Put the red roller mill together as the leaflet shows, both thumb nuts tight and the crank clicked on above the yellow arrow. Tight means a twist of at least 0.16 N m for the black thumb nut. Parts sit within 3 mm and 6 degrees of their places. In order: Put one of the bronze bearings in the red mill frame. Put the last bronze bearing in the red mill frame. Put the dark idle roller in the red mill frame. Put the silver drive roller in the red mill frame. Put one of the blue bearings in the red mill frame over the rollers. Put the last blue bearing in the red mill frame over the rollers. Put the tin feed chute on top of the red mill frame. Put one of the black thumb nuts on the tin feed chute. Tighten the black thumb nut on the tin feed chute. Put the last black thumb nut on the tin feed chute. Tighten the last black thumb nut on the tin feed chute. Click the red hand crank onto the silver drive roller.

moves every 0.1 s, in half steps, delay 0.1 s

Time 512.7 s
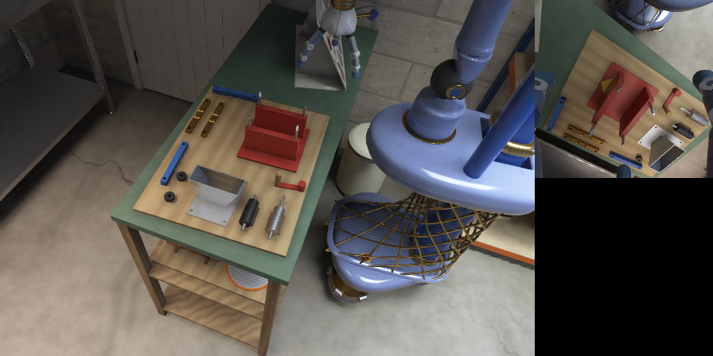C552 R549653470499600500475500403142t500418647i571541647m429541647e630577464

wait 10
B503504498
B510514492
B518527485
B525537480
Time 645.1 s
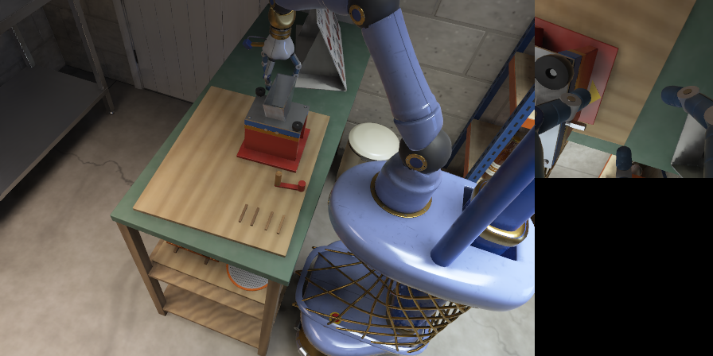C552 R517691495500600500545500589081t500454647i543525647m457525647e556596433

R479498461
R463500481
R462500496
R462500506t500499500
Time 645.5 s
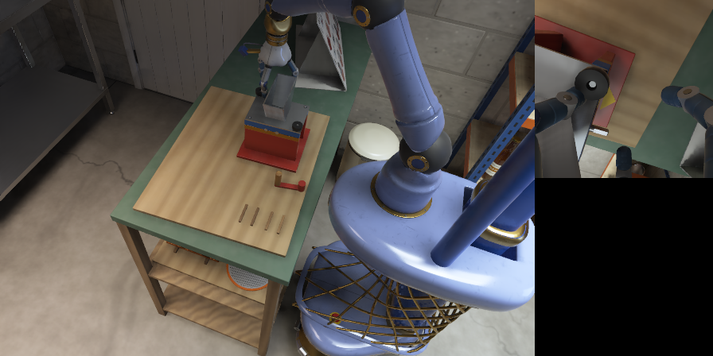C552 R513691488500600500544500590085t500449647i543525647m457525647e557594428

R469502517
R477502527t500505500
R489500535t500507500
R503500540t500509500
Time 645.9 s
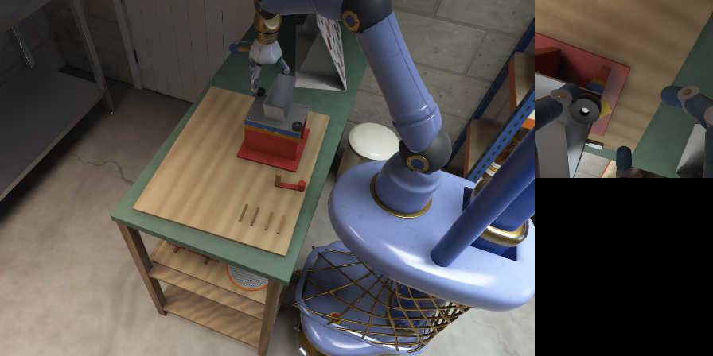C552 R507691491500600499545500590087t500444647i543525647m457525647e553597431

R521500542t500510500
R541500538t500511500
R553500509t500508499
R550500477t500499500
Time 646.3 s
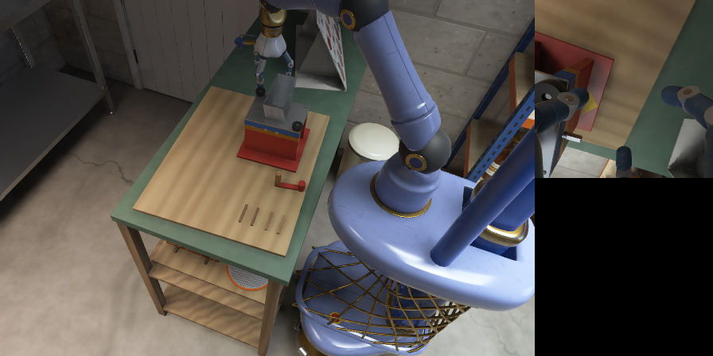C552 R513691498500600500545500589081t500454647i543525647m457525647e553599435

R530500457t500496500
R504500452
R478500464
R463500479t500499500
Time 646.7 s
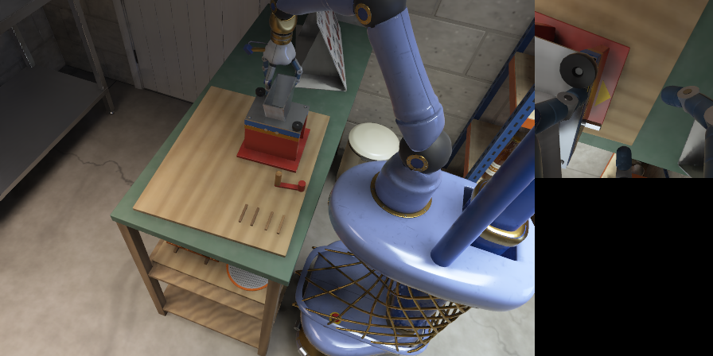C552 R517692489500600500545500589083t500451646i543525647m457525647e558593430

R462500494t500499500
R462498506
R469500517
R479500527t500505500
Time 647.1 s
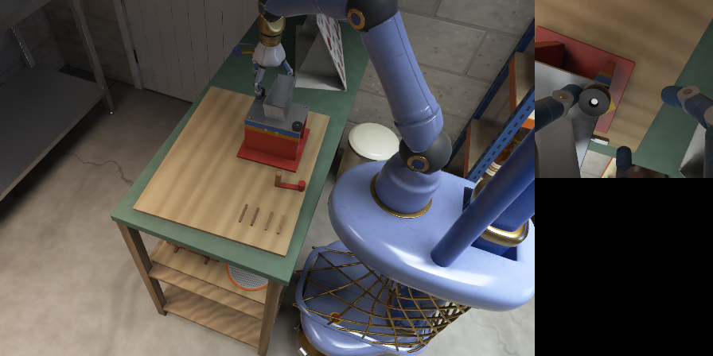C552 R509691488500600500544500590086t500446647i543525647m457525647e555595429

R489500535t500506500
R501500541t500508500
R521500542t500509500
R541500538t500510500
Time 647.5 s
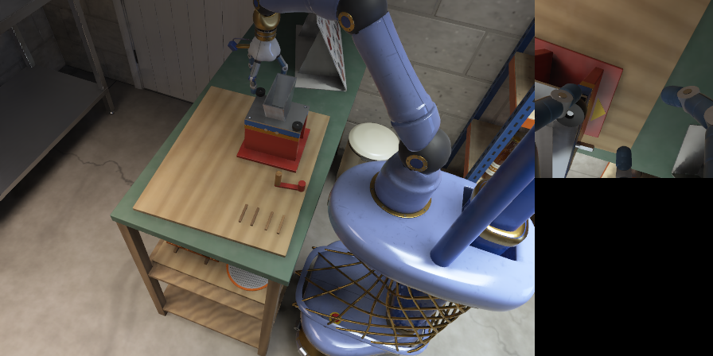C552 R507691495500600500545500589086t500446647i543525647m457525647e552599433

R555500511
R553498478t500501500
R530498457t500497500
R508498451t500496500
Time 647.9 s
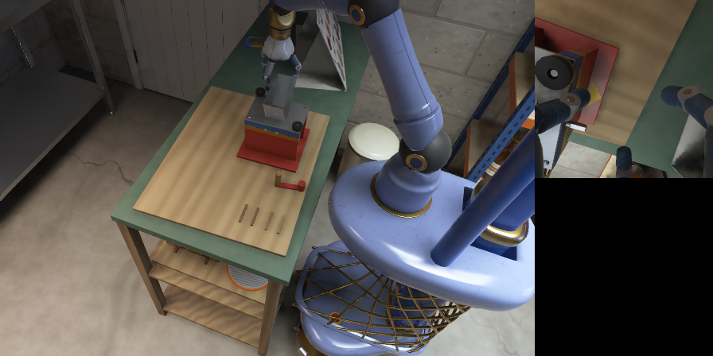C552 R517691495500600500545500589081t500454647i543525647m457525647e556596433

R497500468
hold
R500500500
hold
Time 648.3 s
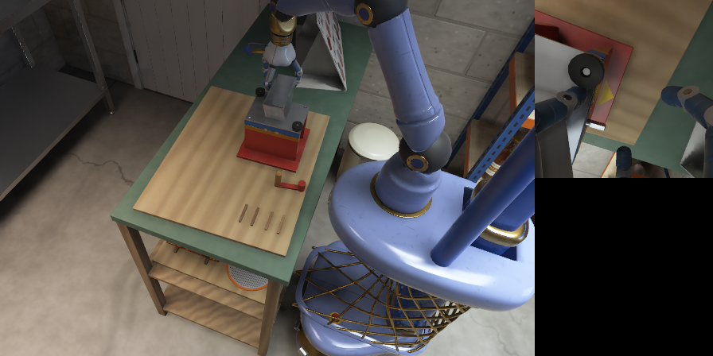C552 R517692489500600500545500589083t500450647i543525647m457525647e558593429

R498498498
R481500496
R466500493
R462500496
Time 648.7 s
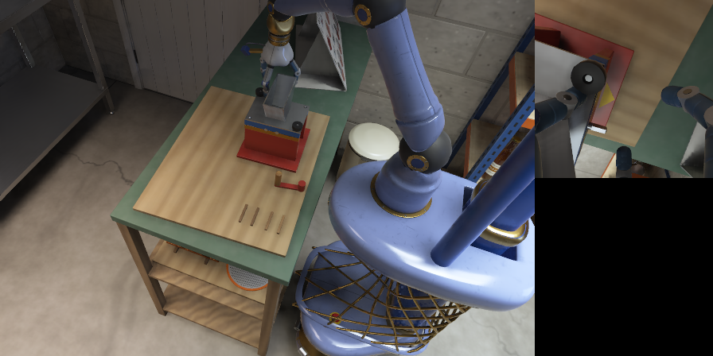C552 R515692488500600500545500589083t500450647i543525647m457525647e558593429

R462498504
R467500517
R479500527t500505500
R491500533t500506500
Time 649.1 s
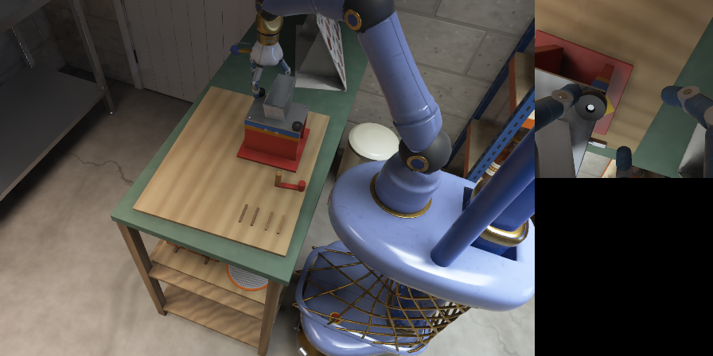C552 R508691489500600499544500590087t500445647i543525647m457525647e554596430

R502500538t500508500
R522500544t500509500
R541500540t500510500
R555502511t500508499
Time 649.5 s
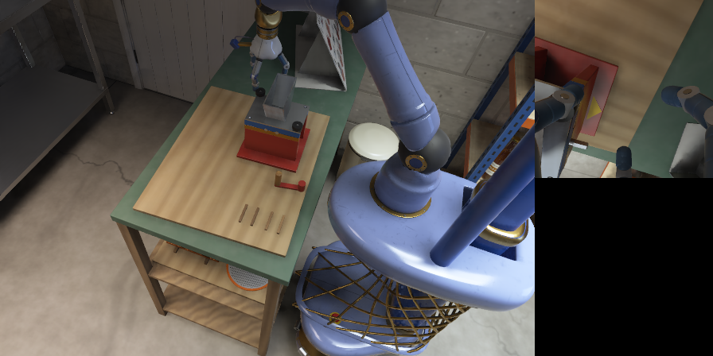C552 R509692497500600500546500589084t500449647i543525647m457525647e552600434

R550500477t500502500
R527498455t500497500
R504498450
R480498463t500497500
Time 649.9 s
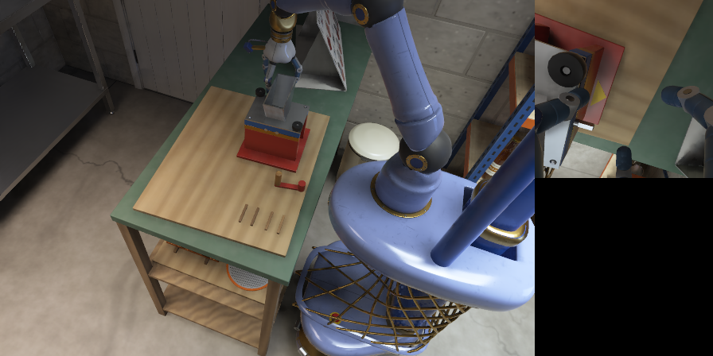C552 R517692492500600500545500589082t500452647i543525647m457525647e557595431

R465500481
R462500496t500499500
R462498506
R467500517
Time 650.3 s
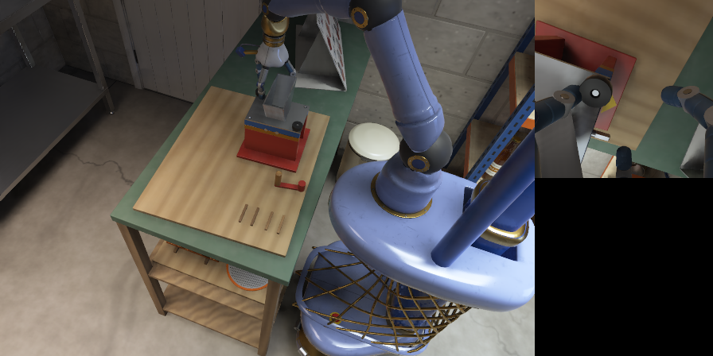C552 R511691487500600500544500590086t500446647i543525647m457525647e556594429

R479500527
R491502535t500506500
R503502540t500507500
R522500544t500509500
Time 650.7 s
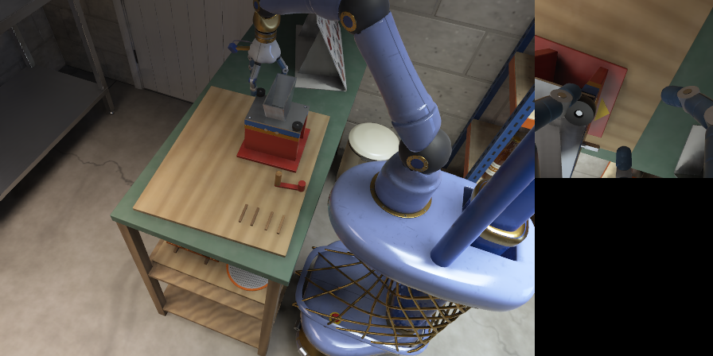C552 R507692492500600499545500589087t500444647i543525647m457525647e552598432

R541500540t500510500
R553500509t500508500
R550500477t500502500
R530498457t500497500
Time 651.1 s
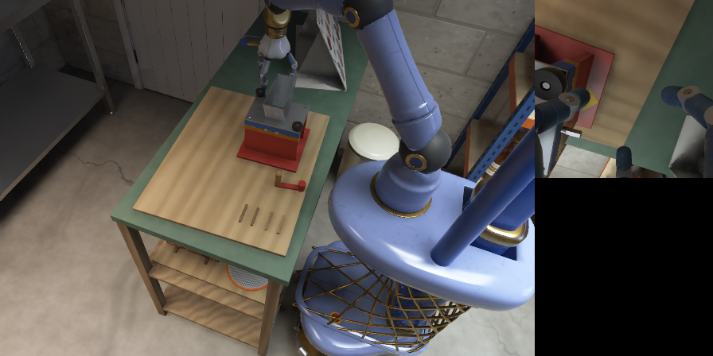C552 R515692497500600500545500589081t500454647i543525647m457525647e554598435

R508498453t500496500
R500500469
R499500488
hold
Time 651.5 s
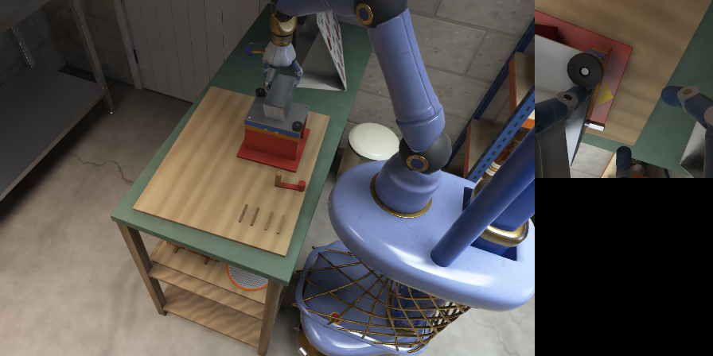C552 R517692489500600500545500589083t500451647i543525647m457525647e558593429

hold
R498500498
R493500497
R489500496
R489500496
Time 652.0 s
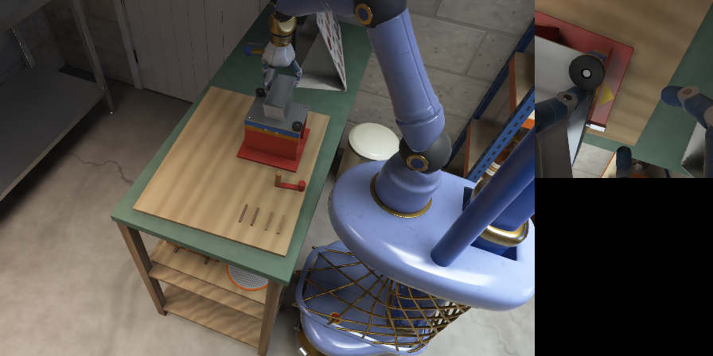C552 R517692489500600500545500589083t500450647i543525647m457525647e558593429

R489500496
R491498496
R489498496
R487500499t500499500
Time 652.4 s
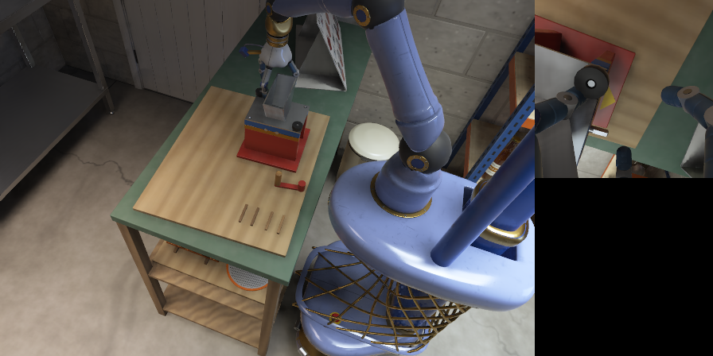C552 R515692488500600500545500589083t500451647i543525647m457525647e557594428

R486500501
R484500503t500499500
R484500503
R485500505
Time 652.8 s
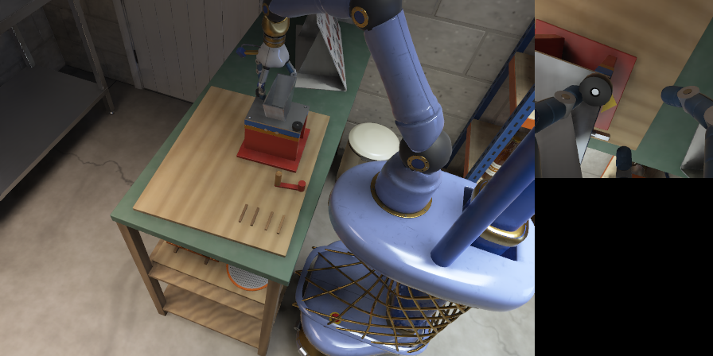C552 R512692487500600500544500590085t500448647i543525647m457525647e556594429

R487500507t500504500
R489500506
R490500508t500506500
R492500510t500507500
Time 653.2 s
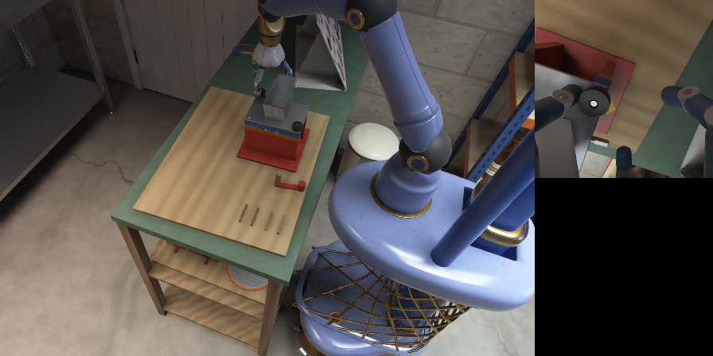C552 R510692488500600500544500590086t500446647i543525647m457525647e554596429

R492500512
R492500512t500508499
R495500513t500508499
R499500515t500508499
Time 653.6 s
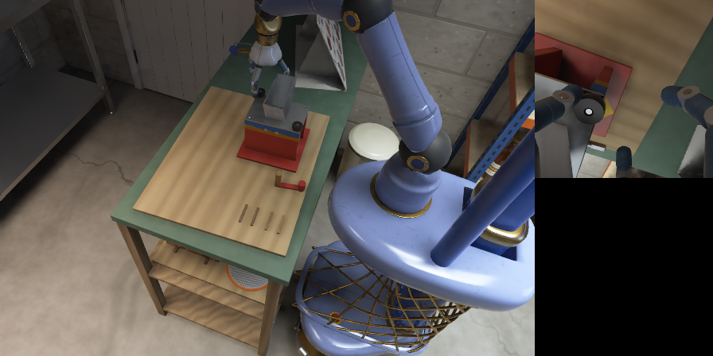C552 R507692489500600500545500589086t500447647i543525647m457525647e553597430

R501500516t500508499
R501500516t500509500
R503498516
R503498516
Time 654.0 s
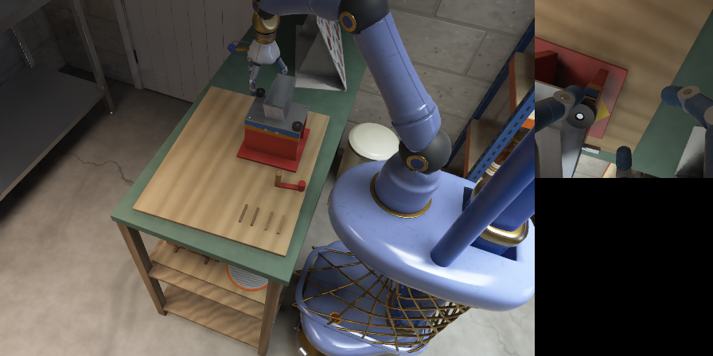C552 R506692491500600500545500589085t500448646i543525647m457525647e552599432

R506500517t500509499
R506500517
hold
Rt500501500
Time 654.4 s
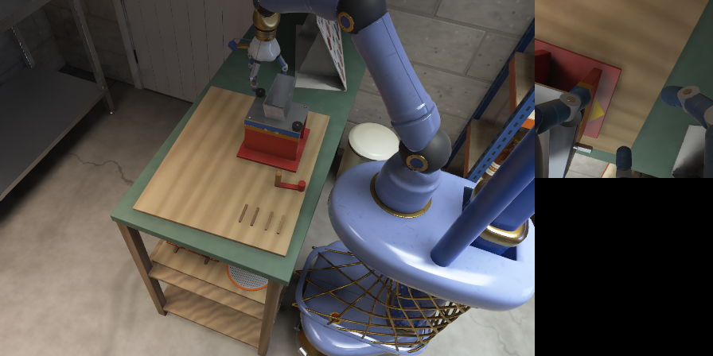C552 R507692495500600500545500589080t500456646i543525647m457525647e551600434

Rt500495501
Rt500493501
R505500503t500493501
R520500516t500494500
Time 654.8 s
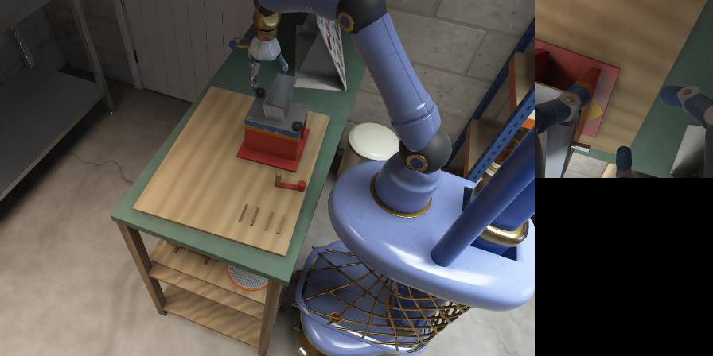C552 R507692495500600500545500589082t500453647i543525647m457525647e552600434

R538500527
R553500507t500498500
R560498477
R548498449t500504500
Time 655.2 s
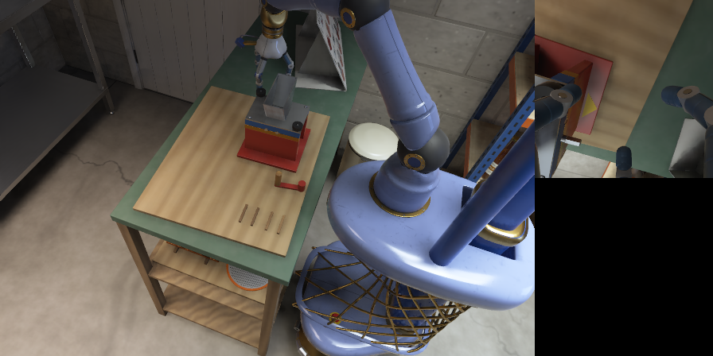C552 R514693498500600500547500588085t500449647i543525647m457525647e554598435

R507498447t500501500
R493502469
R497500488t500501500
Rt500501500
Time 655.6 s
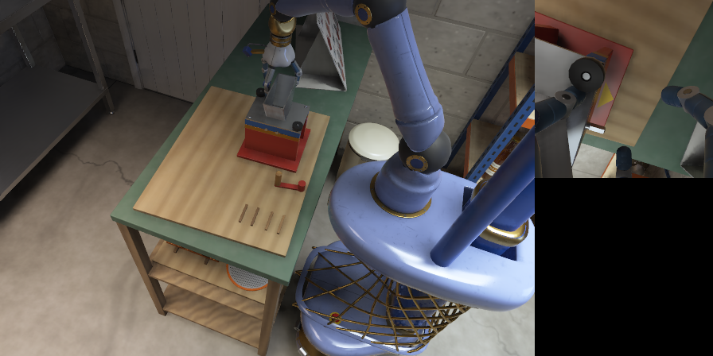C552 R517692489500600500545500589084t500449647i543525647m457525647e558593429

hold
hold
hold
R498500500
R493500497
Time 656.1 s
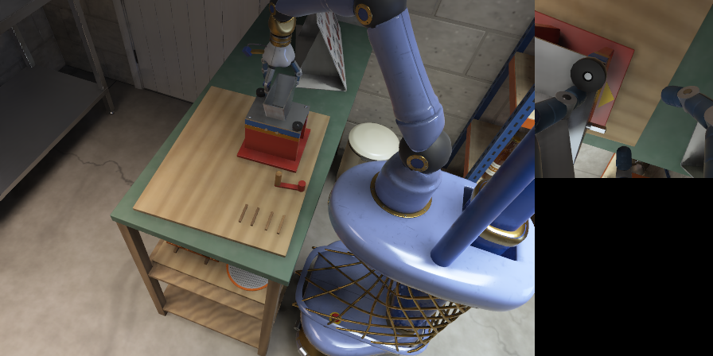C552 R517692489500600500545500589084t500450647i543525647m457525647e558593429

R491498496
R489498496
R489500496
R487500497
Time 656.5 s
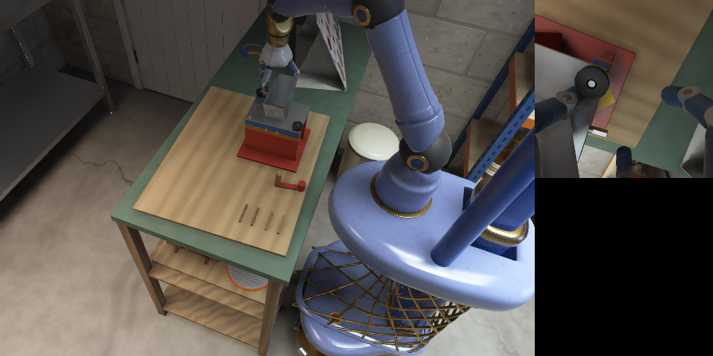C552 R515692488500600500545500589084t500450647i543525647m457525647e557593429

R487500499
R486500501
R484500501
R500500502500500500500
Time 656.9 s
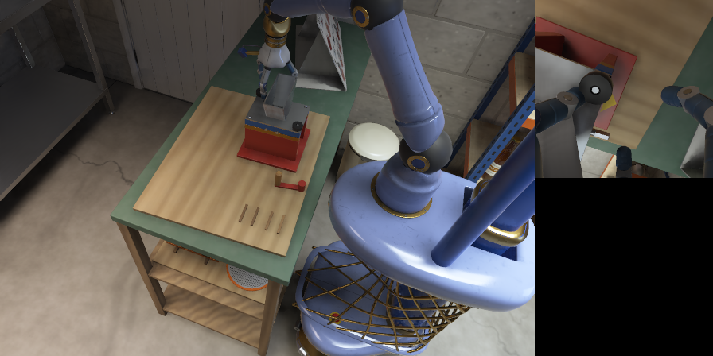C552 R514692487501600500544500590083t500451647i543525647m457525647e556594429

R502500502500502500500t500498500
R500500502t500498500
hold
hold
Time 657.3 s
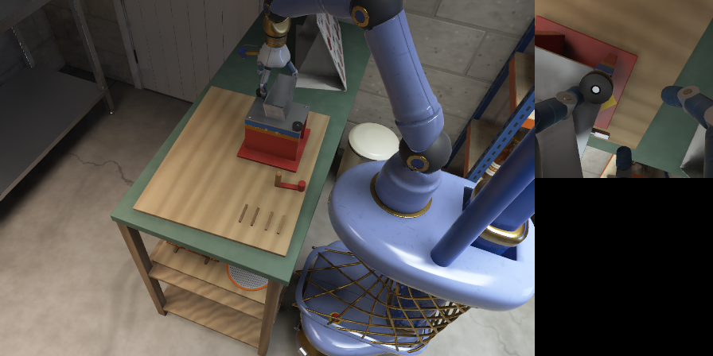C552 R514692487501600499544500590084t500450647i543525647m457525647e556594429

hold
R484496491t500503500i497498500m503498500
R472492482500502502500t500509500i492496500m508495500
R478484482t500501500i490494500m510494500
R493476487500496500500t500497500i490494500m510494500
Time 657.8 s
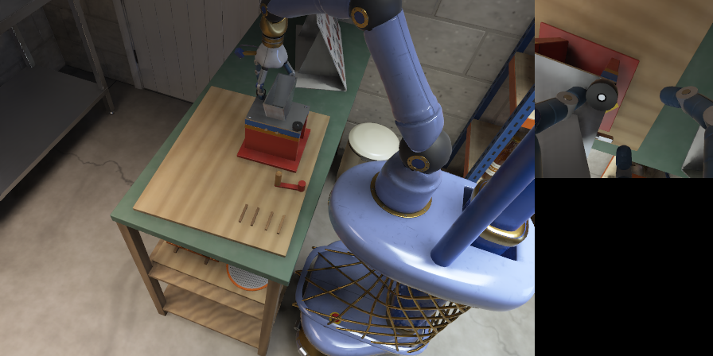C552 R511691485500600500544500590078t500453647i541524647m460523647e556594428

R494480491496470493500t500495500i489494500m510494500
R486492491493440487500t500504499i498499499m502499499
R482500492491428486500t500515498i490494496m510495496
R483500489491428486500t500504500i497498500m503498500
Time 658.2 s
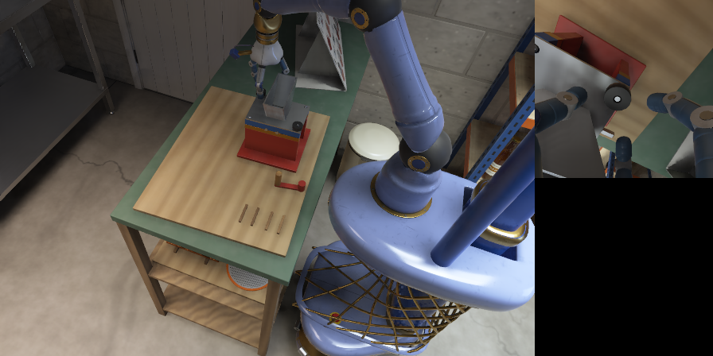C552 R508688483505600498523501597062t500452647i530517647m470517646e555595428

R485500489491428486500t500505501
R485502489491432486500t500506501i500500502m500500502
R491510494494458491500t500511501
R498518498t500507498i490494497m510495497
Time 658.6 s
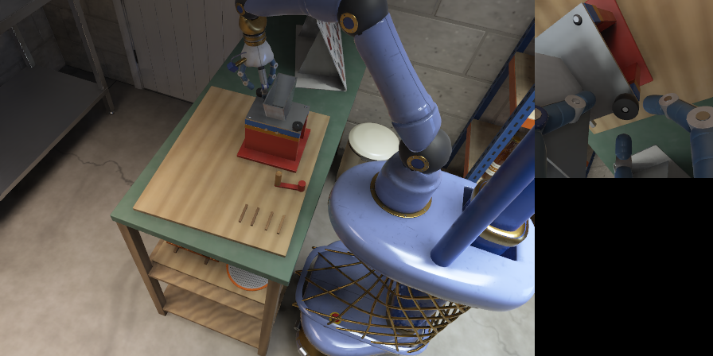C552 R505688481518598497470508595050t500461647i527515647m473515646e550599430

R500520500t500514495i479488491m521488491
R500516500t500502500i499499500m501499500
R500508500i508505503m492504503
Ri511507504m490507504
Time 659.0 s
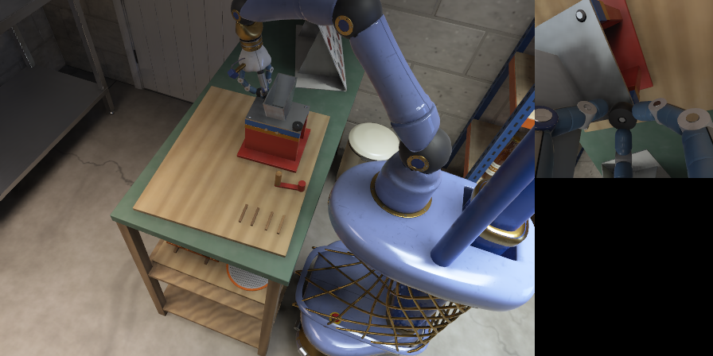C552 R505691481519598498465509593026t500475644i517509643m482509643e549600431

Ri507504502
Ri502501500m498501500
Rm501500500
R500500500
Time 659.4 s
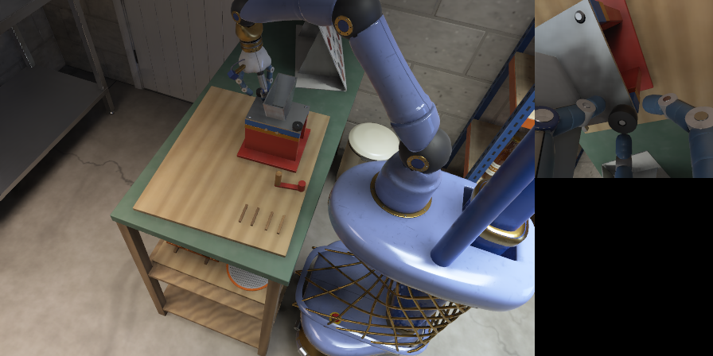C552 R505692481519598497465509593044t500470647i526515647m474515647e549601431

Rt500505500i495498500m505497500
Ri496498500
Rt500505500i496498500m505497500
Rt500505500i496497500m505497500
Rt500505500i496498500m505497500
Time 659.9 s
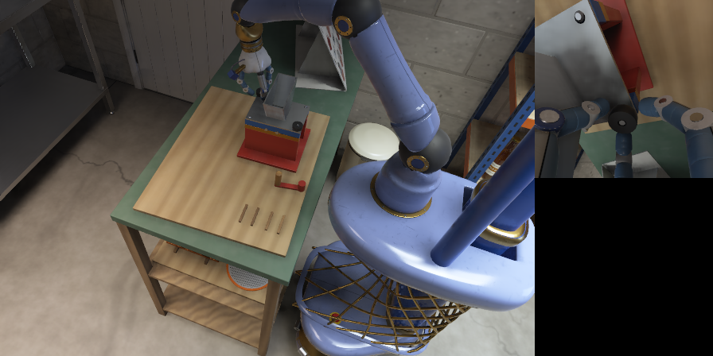C552 R505692481519598497465509593034t500476647i522513647m479512647e549601431

Rt500505500i496498500m505497500
Rt500501500i496498500m501500500
Ri496497500m500500499
Rt500500499i498499500
Rt500511496i490494495m514492494
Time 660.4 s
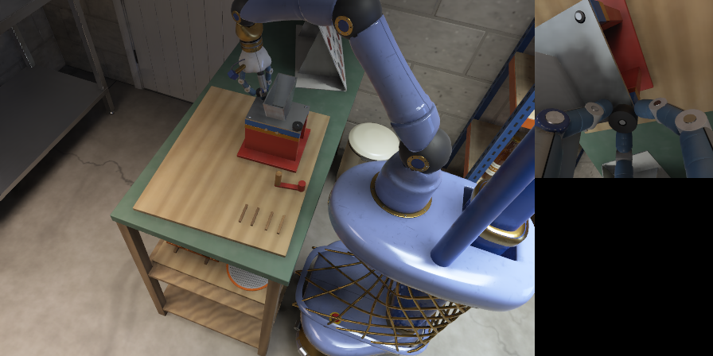C552 R505692481519598497465509593027t500478647i518511647m481512648e549601431

Rt500518492i482490489m523487488
Rt500518492i480488488m524486487
hold
R500498500500504500500t500520490i478486486m526484484
R500498500500514500500t500523488i475485483m529483481
R500498500500520500500t500524487i474485482m530482480
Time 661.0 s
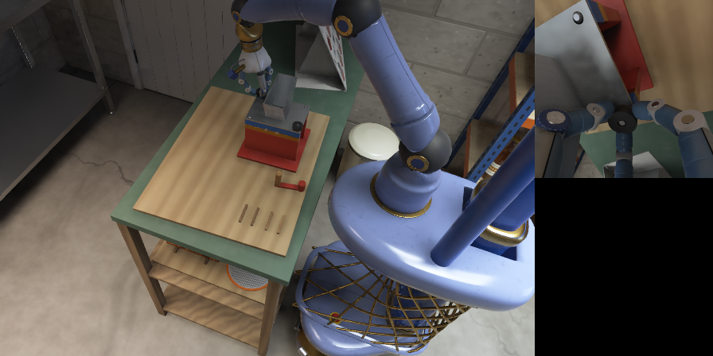C552 R505692481519598497468509594023t500480646i516509646m482511647e549601431

R500498500500522500500
R500498500500522500500t500518491i480490488m522484486
R500498500500524500500t500516492i480492489m519484488
R500498500500524500500t500519490i477491486m521481485
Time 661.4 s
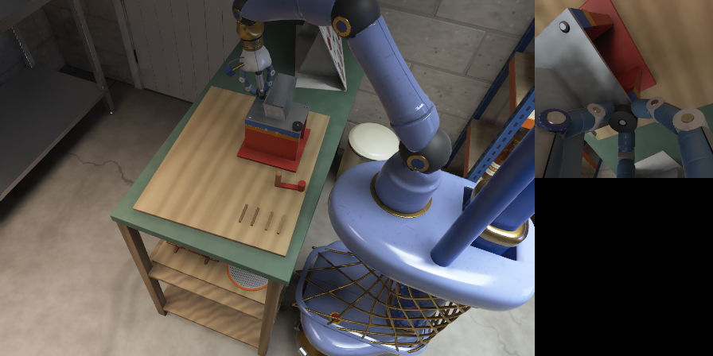C552 R505692481518598494484509598023t500481646i517507646m484513646e548601432

R498498500500524500500t500521489i473490484m523479483
R498498500500524500500t500523487i470490481m524476480
R500498500500524500500i470491482m524475481
R500498500500520500500i470493482m523474481
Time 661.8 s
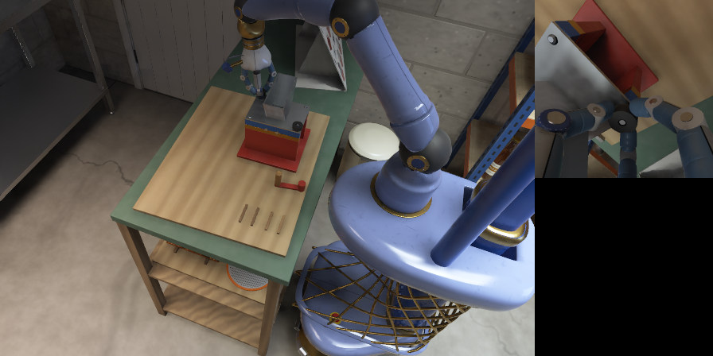C552 R505692481517598491499509600022t500481646i518505646m486514646e548602432

R498498500500514500500i469494482m521473481
R498498498500510500500
R500500500500498500500i469496482m520471481
R500500500500496500500
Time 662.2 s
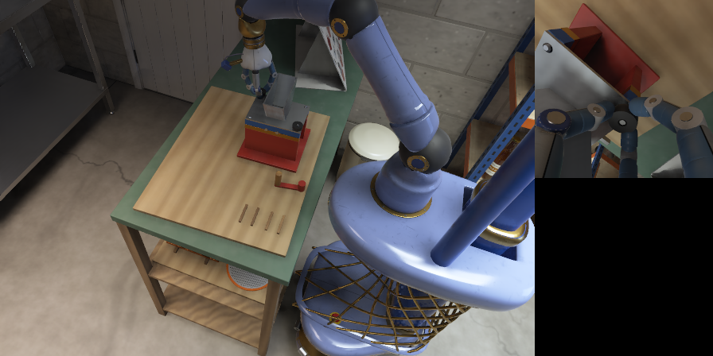C552 R505692481516598489509509599022t500481646i518504645m487514646e548602432

Ri468497482m520470481
hold
Rt501523487i468498482m519469480
Rt501519490i474496486m518475484
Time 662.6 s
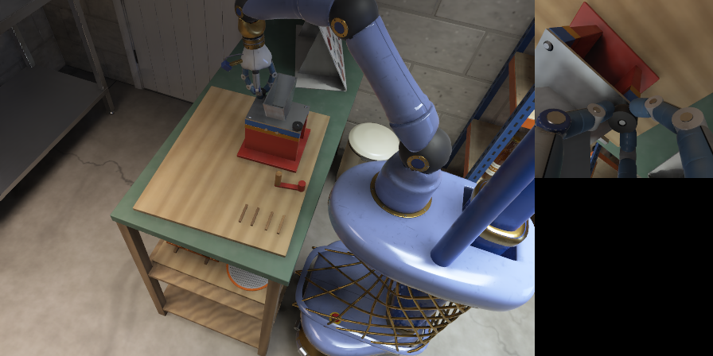C552 R505692481516598490507509599022t500481646i517505645m486514646e548602432

R500498500t500508497i490498496m508491496
Rt500499500i501500500m500501500
R500496500t500499500m499501500
R500494500t500498500i501501500m498500500
R500492500t500498500i501501500m498500500
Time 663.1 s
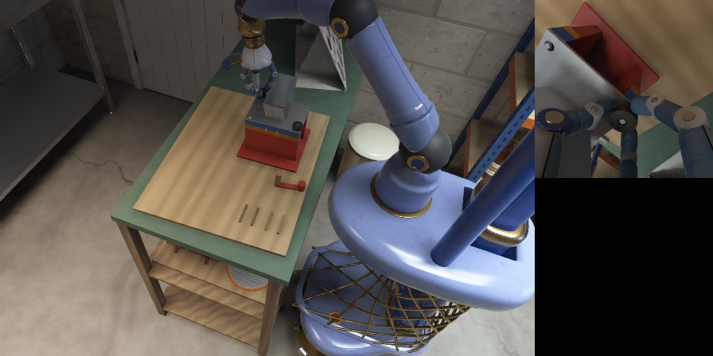C552 R505692481516598490507509599027t500478647i520505646m484516647e548602432

R502486500t500495500i504504500m495501500
R502474500t500493499i506507500m490501499
R500460500t500494500i505507501m492500500
R500442500i503505501
